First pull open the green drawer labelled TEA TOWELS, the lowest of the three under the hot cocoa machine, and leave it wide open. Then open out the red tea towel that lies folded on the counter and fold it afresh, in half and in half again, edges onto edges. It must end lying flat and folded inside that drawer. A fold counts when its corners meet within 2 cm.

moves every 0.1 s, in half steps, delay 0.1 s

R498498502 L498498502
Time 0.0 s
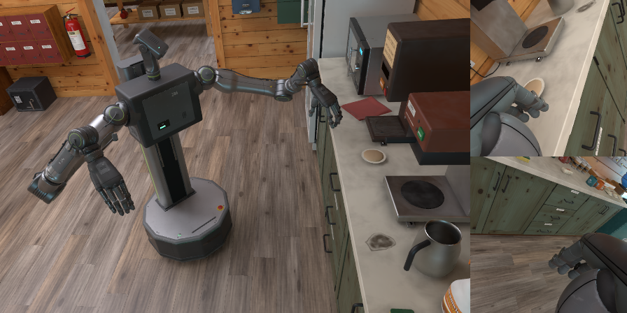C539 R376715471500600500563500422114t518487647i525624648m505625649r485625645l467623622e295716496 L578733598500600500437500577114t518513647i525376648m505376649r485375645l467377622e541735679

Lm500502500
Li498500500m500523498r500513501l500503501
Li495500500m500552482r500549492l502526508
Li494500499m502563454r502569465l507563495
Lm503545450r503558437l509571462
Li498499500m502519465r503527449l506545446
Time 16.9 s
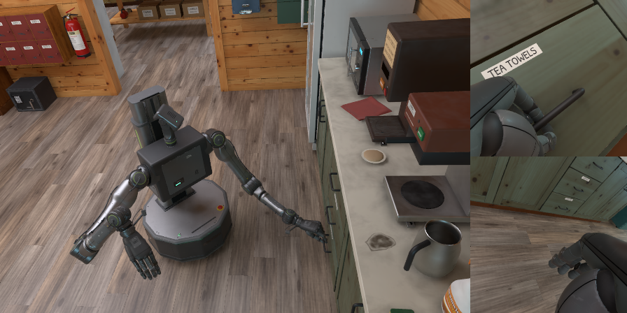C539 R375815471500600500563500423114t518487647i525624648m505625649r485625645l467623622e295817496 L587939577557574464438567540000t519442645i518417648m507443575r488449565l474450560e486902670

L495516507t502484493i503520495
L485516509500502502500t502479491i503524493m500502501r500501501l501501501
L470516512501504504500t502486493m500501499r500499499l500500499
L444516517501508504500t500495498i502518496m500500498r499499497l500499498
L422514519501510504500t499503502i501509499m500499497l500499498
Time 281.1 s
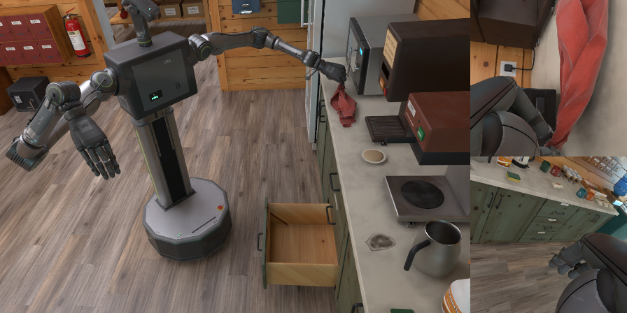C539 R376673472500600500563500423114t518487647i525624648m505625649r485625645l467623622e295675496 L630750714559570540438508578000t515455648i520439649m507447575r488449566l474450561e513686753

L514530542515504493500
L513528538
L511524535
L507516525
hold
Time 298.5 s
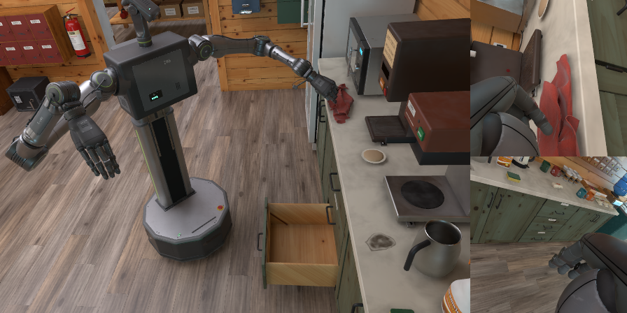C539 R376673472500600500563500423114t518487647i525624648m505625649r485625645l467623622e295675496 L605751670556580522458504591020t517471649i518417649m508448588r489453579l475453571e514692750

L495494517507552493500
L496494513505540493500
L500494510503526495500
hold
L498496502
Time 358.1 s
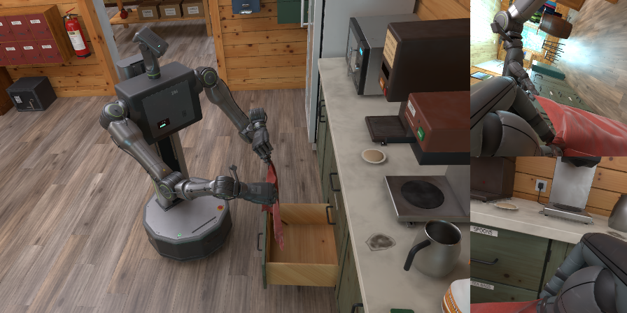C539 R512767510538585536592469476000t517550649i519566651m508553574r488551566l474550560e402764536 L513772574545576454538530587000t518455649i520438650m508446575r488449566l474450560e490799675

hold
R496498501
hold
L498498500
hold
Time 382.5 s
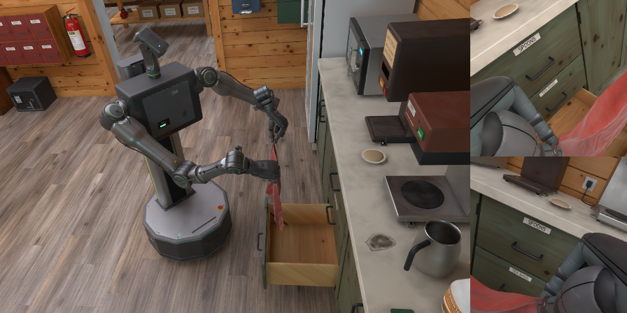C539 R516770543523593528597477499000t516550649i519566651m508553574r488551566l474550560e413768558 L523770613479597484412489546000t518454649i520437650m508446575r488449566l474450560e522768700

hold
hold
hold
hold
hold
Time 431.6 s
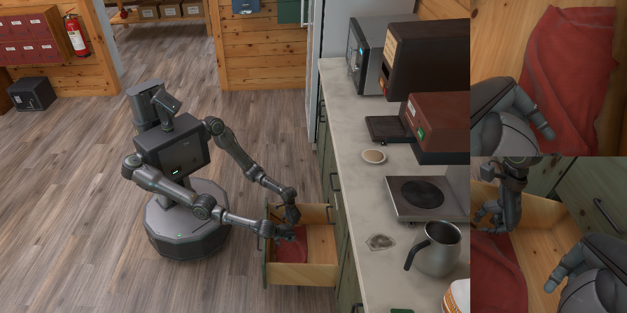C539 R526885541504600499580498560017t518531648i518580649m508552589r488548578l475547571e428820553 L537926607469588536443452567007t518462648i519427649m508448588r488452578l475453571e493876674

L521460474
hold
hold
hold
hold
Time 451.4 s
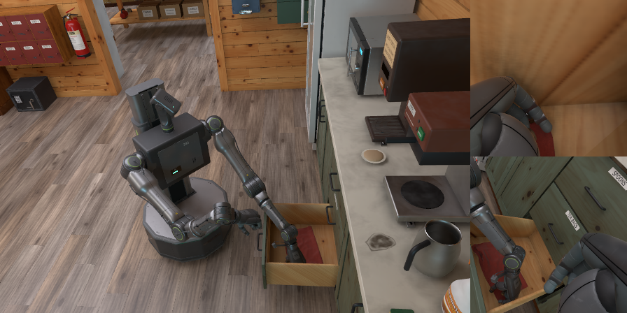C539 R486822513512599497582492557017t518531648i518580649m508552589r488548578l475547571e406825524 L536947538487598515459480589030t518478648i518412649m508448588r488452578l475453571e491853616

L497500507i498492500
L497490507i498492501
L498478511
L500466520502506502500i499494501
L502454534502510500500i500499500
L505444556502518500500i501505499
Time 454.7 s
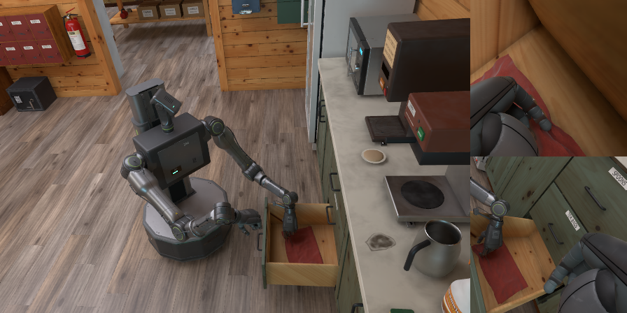C539 R486822513512599497582492557017t518531648i518580649m508552589r488548578l475547571e406825524 L536944602499598521510479597031t518478648i518410649m508448588r488452578l475453571e488879678

L498516500500500500500
L498508498
L494502499500500502500
L490502500501502506500
L486502501502502508500i500498500
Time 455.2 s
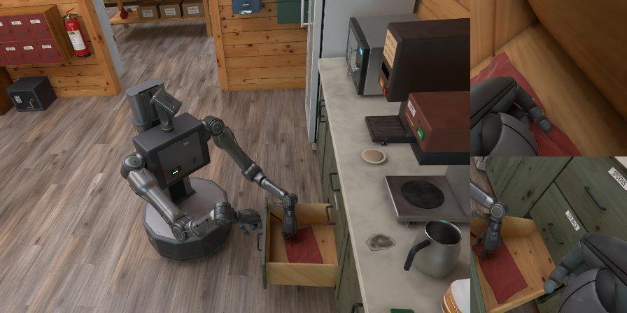C539 R486822513512599497582492557017t518531648i518580649m508552589r488548578l475547571e406825524 L535947602498598521510480597030t518478648i518412649m508448588r488452578l475453571e488879678

L484502501502502510500
L482502501502502508500
L482502501502502508500i500497500
L480502502502504510500
L482502501i500497501
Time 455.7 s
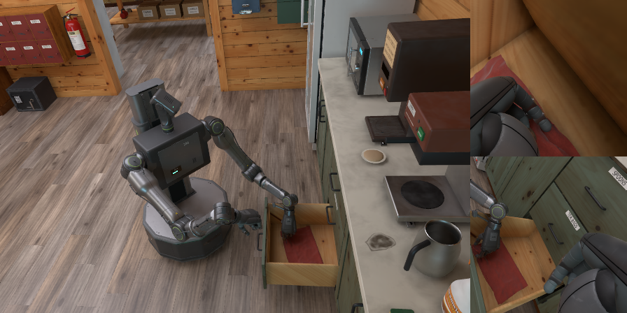C539 R486822513512599497582492557017t518531648i518580649m508552589r488548578l475547571e406825524 L532947602494598521513480597030t518478648i518411649m508448588r488452578l475453571e488879677

L486500503503502507500i500497501
hold
L494492503502500502500
L496482501502500500500
L502470500502500498500
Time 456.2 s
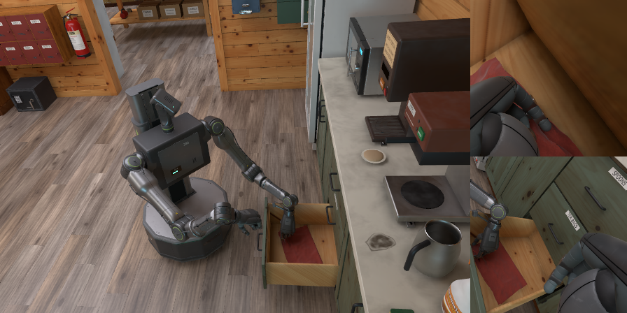C539 R486822513512599497582492557017t518531648i518580649m508552589r488548578l475547571e406825524 L530947602490597522515480597031t518478648i518410649m508448588r488452578l475453571e488879676

L509462496501498494500i500501500
L521456494500498492500
L531454490500496488500
L533456490498496488500
L531462490498496488500
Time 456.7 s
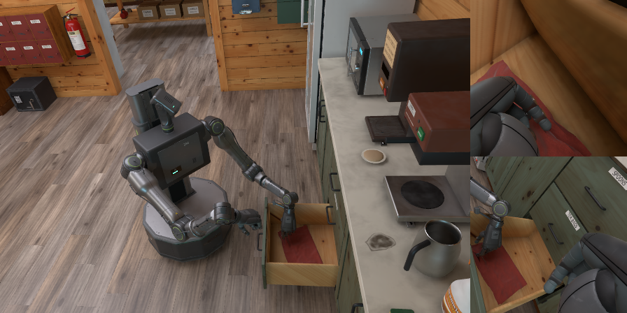C539 R486822513512599497582492557017t518531648i518580649m508552589r488548578l475547571e406825524 L533940601494597522512479597031t518478648i518410650m508448588r488452578l475453571e490878677

L521474494
hold
hold
hold
hold
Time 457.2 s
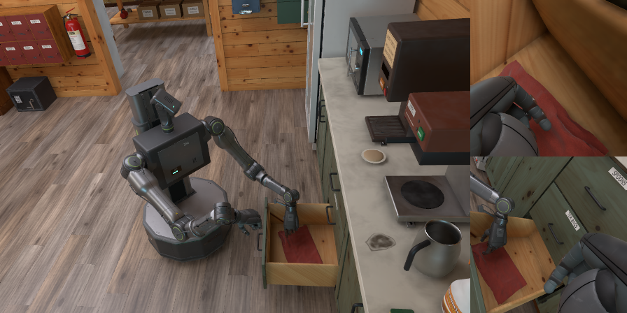C539 R486822513512599497582492557017t518531648i518580649m508552589r488548578l475547571e406825524 L537936600498598521510479597031t518478648i518410650m508448588r488452578l475453571e491877677

L483506497501502506500
L465518497502504512500
L448530496503504518500
L446536496506504519500
L456536496503504518500
L471534497501502514500
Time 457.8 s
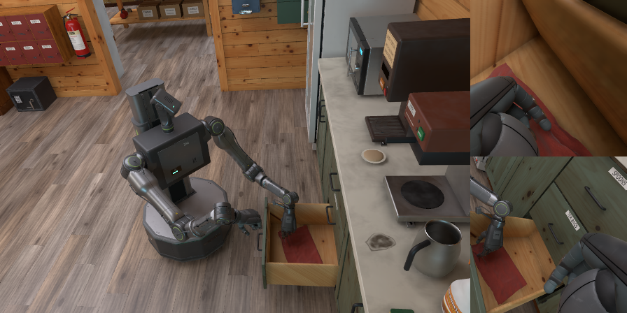C539 R486822513512599497582492557017t518531648i518580649m508552589r488548578l475547571e406825524 L530941599490597523514478597031t518478648i518410650m508448588r488452578l475453571e489878674

L492526502
L509520504498500502500
L521510504497500496500
L527504505498498492500
L532500506498498490500
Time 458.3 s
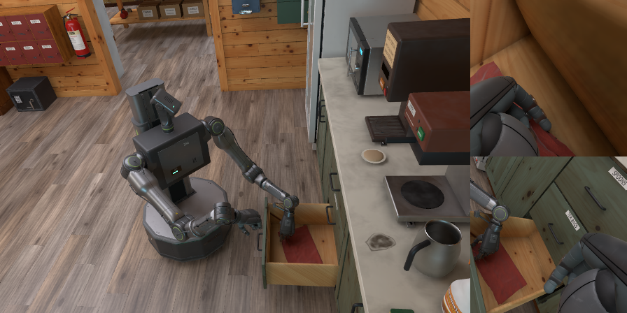C539 R486822513512599497582492557017t518531648i518580649m508552589r488548578l475547571e406825524 L529946599487596523516479597031t518478648i518410650m508448588r488452578l475453571e490878673

L532498506498498490500
L532498506498498490500
L532496506498498490500
L532494506500498492500
L529490505498498492500
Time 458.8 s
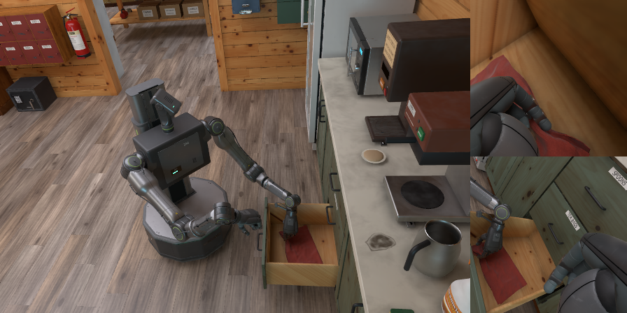C539 R486822513512599497582492557017t518531648i518580649m508552589r488548578l475547571e406825524 L535946600492597522513479597031t518478648i518410650m508448588r488452578l475453571e491877674

L522474500499498494500
L513456495
L507444493
L504444491
L501460494
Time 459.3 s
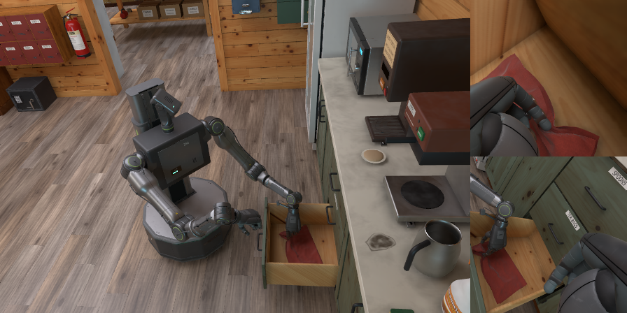C539 R486822513512599497582492557017t518531648i518580649m508552589r488548578l475547571e406825524 L539940600495598521511479597031t518478648i518410650m508448588r488452578l475453571e494875676

L501476496
hold
L500494500
hold
hold
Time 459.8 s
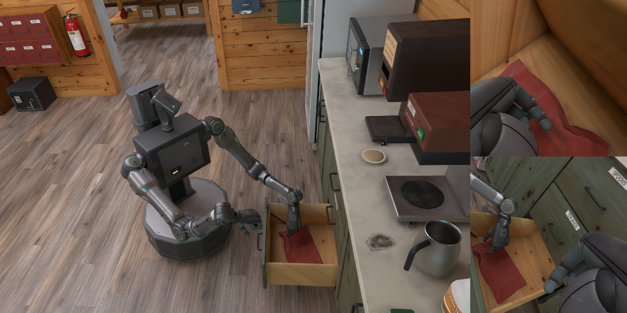C539 R486822513512599497582492557017t518531648i518580649m508552589r488548578l475547571e406825524 L540936599495598521511479597031t518478648i518410650m508448588r488452578l475453571e495875676

L488504510502498502500t500497500i500505500
L475510519505496503500t500493500i500508500
L465518529505494505500t500490500i500510500
L463520530505492505500t500490500
L467522529505494507500t500497500i500507500
L472522522t500497500
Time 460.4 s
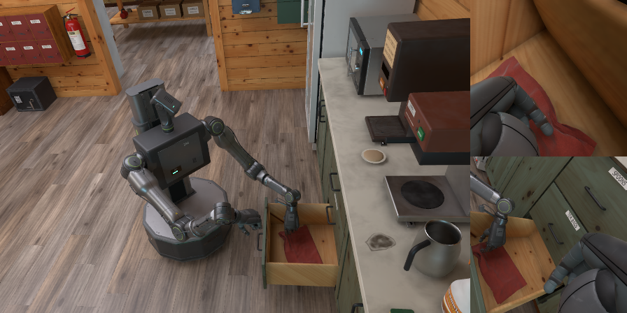C539 R486822513512599497582492557017t518531648i518580649m508552589r488548578l475547571e406825524 L535939603492597524509477597016t518468648i518420650m508448588r488452578l475453571e491877679

L479524516503498506500t500498499i500505499
L486526511t501492499i501508498m500500497r500500498l500500498
L491526508501500504500t500499500i500499500m500500501r500500501l500501500
L495526505501500504500m500500501r500500501l500500501
L495524505i499496501r500500501
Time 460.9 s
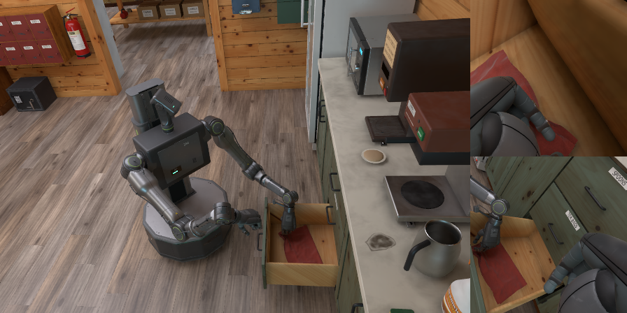C539 R486822513512599497582492557017t518531648i518580649m508552589r488548578l475547571e406825524 L531944606488596525508476597008t518463648i519426649m508448588r488452578l475454570e489878680

L496522503500500502500
hold
hold
L500502508504500499500
L501500514510502498500
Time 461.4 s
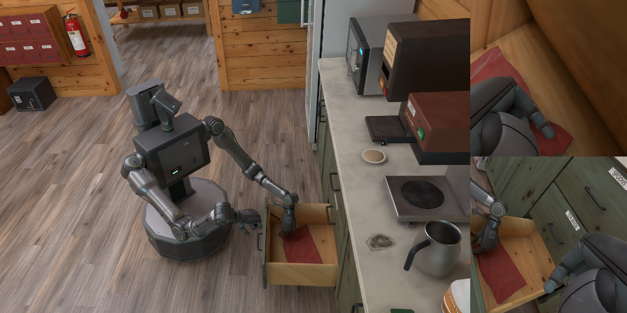C539 R486822513512599497582492557017t518531648i518580649m508552589r488548578l475547571e406825524 L531947606487596525509476597011t518465648i518424649m508448588r488452579l475453571e489878679

L502500522514502497500
L505500524516502497500i500498500
L505500524516502497500
L504500522517502495500i499498500
L504498520517500495500i499497500
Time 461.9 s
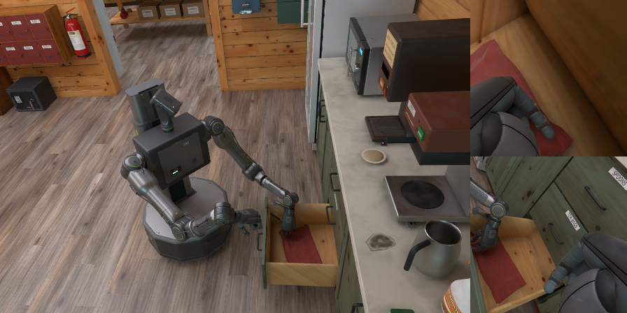C539 R486822513512599497582492557017t518531648i518580649m508552589r488548578l475547571e406825524 L531947610488594532509469595011t518465648i519425649m508448588r488452579l475453571e489878679

L503498518517500495500
L505498515518498497500
L503498514518498497500i499497501
L503498514518498497500
L503500514517500495500
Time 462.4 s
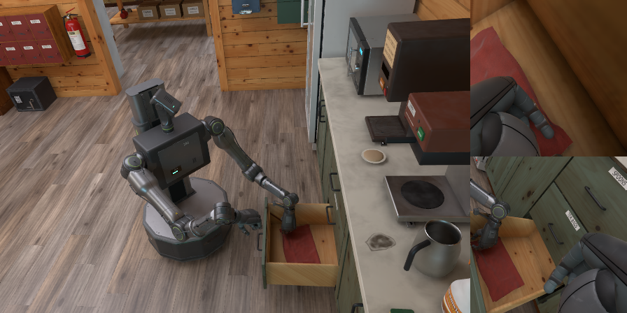C539 R486822513512599497582492557017t518531648i518580649m508552589r488548578l475547571e406825524 L533947613490590543508458590012t518466648i518424649m508448589r488452579l475453571e489878676

hold
L502498508i499498501
L503486504502500500500
L504470499498500500500
L511458486490500502500
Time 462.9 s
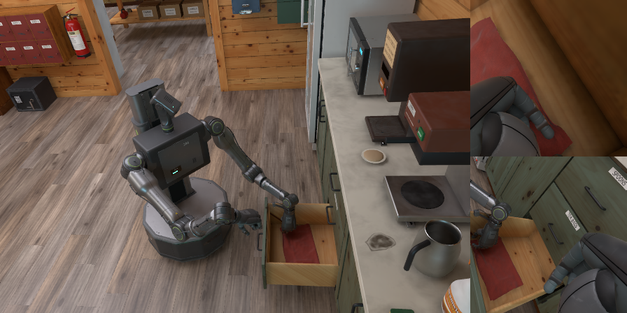C539 R486822513512599497582492557017t518531648i518580649m508552589r488548578l475547571e406825524 L533946615492588548507453588012t518466648i518422650m508448588r488452579l475453571e489878675

L521448472482498501500i500501500
L530446456474498503500
L537444446468498502500
L535450447468498504500i500501499
L530458454472500503500
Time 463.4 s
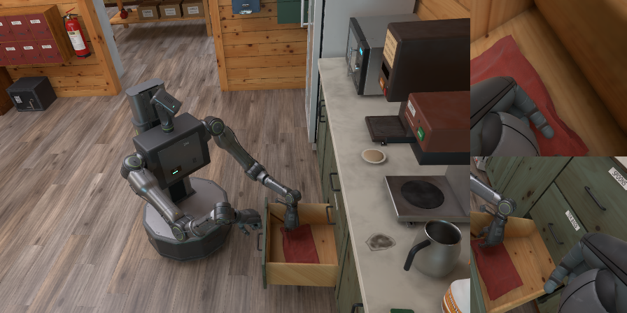C539 R486822513512599497582492557017t518531648i518580649m508552589r488548578l475547571e406825524 L538937608490593535507465594012t518466648i518423650m508448588r488452579l475453571e495875676

L521472470480500502500
hold
hold
hold
hold
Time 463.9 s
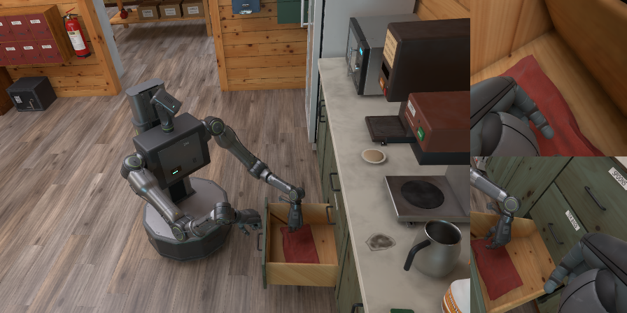C539 R486822513512599497582492557017t518531648i518580649m508552589r488548578l475547571e406825524 L541933602489596525508476597012t518466648i518424649m508448588r488452579l475453571e498873677

L502490477498498498500t500502500i500497500
L507482450495496497500t500506500i500494500
L512472414491494494500
L517464389488492492500
L520460372486492490500t500501500
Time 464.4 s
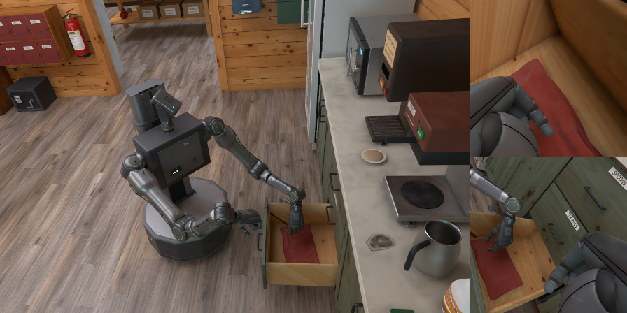C539 R486822513512599497582492557017t518531648i518580649m508552589r488548578l475547571e406825524 L542931597490597523506478597019t518470648i518419649m508448588r488452579l475453571e498872673

L523460365486492490500
L525464365486494490500
L528468368486494490500
L530472370486496490500
L532474372488496492500
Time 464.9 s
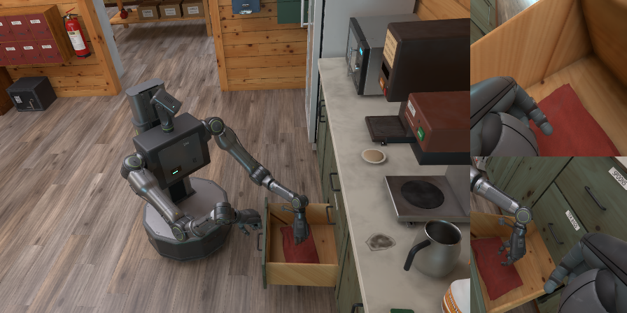C539 R487822513512599497582492557017t518531648i518580649m508552589r488548578l475547571e406825524 L548925569495599513500487599020t518471648i518418649m508448588r488452579l475453571e501865650

L533476374488496492500
L532478378488496492500
L527480395491496494500
L521484417493496493500
L513488449495498495500
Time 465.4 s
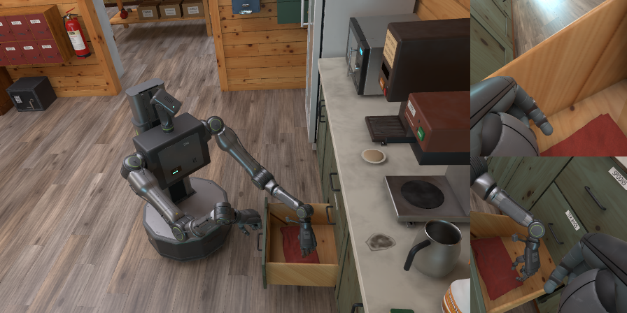C539 R486822513512599497582492557017t518531648i518580649m508552589r488548578l475547571e406825524 L554921545498600506497494600020t518471648i518418649m508448588r488452579l475453571e505852630

hold
hold
hold
hold
hold
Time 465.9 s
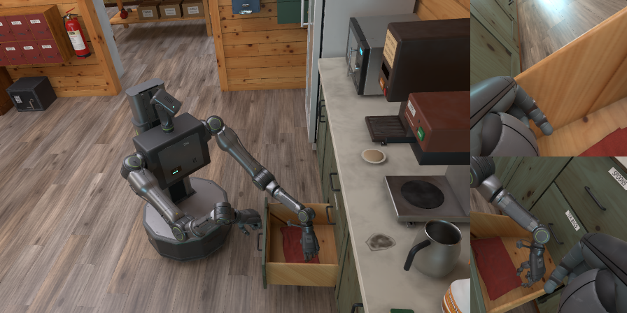C539 R486822513512599497582492557017t518531648i518580649m508552589r488548578l475547571e406825524 L556920540500600505496495600020t518471648i518418649m508448588r488452579l475453571e505849627

hold
R498496500 L498500500
Re501502496 L498508500e501506494
Re503504493 L498518500e501516494
Re504508491 L498528502e501528496
Re506510489 L498536502e501536496
Re508510486 L498542502e501542496
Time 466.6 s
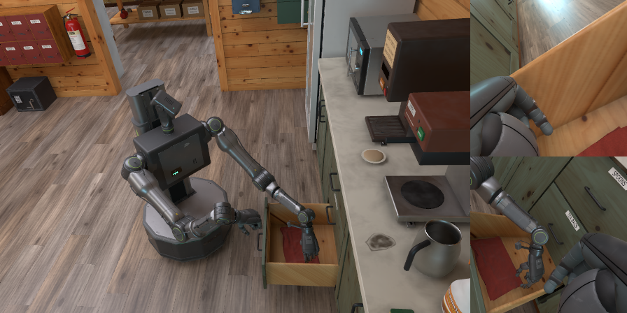C539 R487822513512599497582492557017t518531648i518580649m508552589r488548578l475547571e407826523 L556924540500600505496495600020t518471648i518418649m508448588r488452579l475453571e505853627

Re508512486 L498546500e501546496
Re508512486 L498550500e501550496
Re508512486 L498552500e501552496
Re508512486 L498550500e501550496
Re506510489 L498548500e501548496
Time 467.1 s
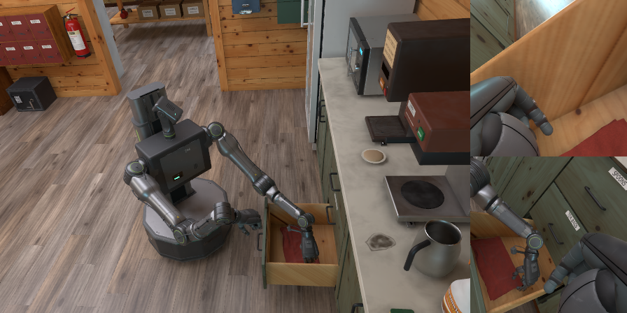C539 R486822513512599497582492556017t518531648i518580649m508552589r488548578l475547571e408828521 L556934540500600505496495600020t518471648i518418649m508448588r488452579l475453571e505864627

Re506510491 L498542500e501542496
R498500500e505508493 L500534502e501534496
Re503508493 L500526502e501526496
L500516502
L498508500
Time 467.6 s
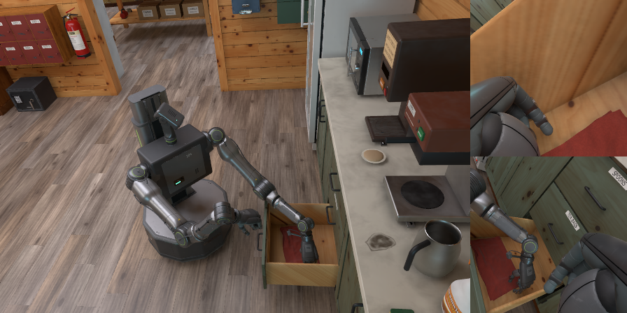C539 R487822513512599497582492556017t518531648i518580649m508552589r488548578l475547571e409830519 L556941540500600505496495600020t518471648i518418649m508448588r488452579l475453571e505871627

hold
hold
hold
L496510499
L493522497
L493530497
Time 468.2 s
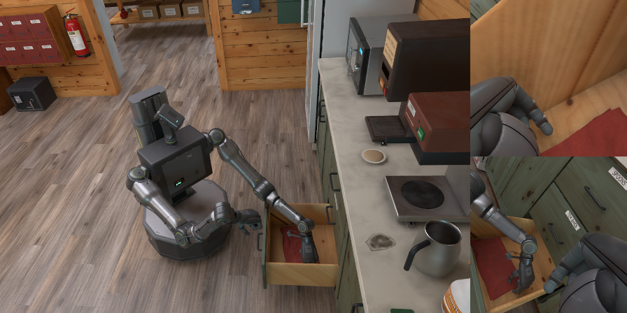C539 R486822512512599497582492556017t518531648i518580649m508552589r488548578l475547571e409830519 L556943540500600504496496600020t518471648i518418649m508448588r488452579l475453571e505871626

L496528499
L498522500
L498518500
hold
hold
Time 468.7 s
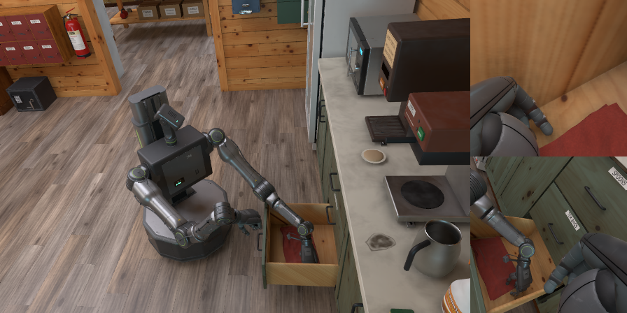C539 R487822513512599497582492557017t518531648i518580649m508552589r488548578l475547571e409830519 L555948540500600504496496600020t518471648i518418649m508448588r488452579l475453571e505869623

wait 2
Li499498501
L497502505i499497501
hold
Li499496501
Lt500498500i500499501
L497504507t500495500i500504500
L498504509i500505500
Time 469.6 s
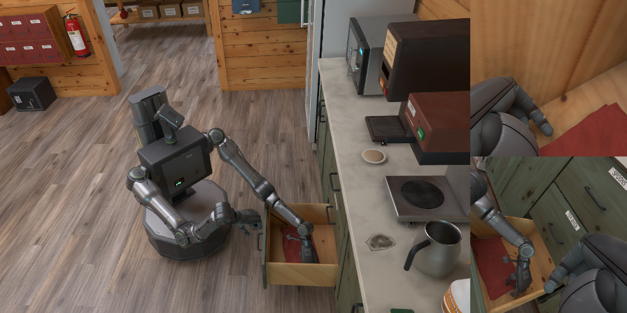C539 R486822513512599497582492557017t518531648i518580649m508552589r488548578l475547571e409830519 L555948539500600504496496600018t518470648i518420649m508448588r488452579l475453571e505869624

L498504513t500496500i500505500
L499504515t500496500i500506500
L497504515t500496500i501506500
L497504515t500496500i501507499
R498498500 L497504515t500496500i501508499
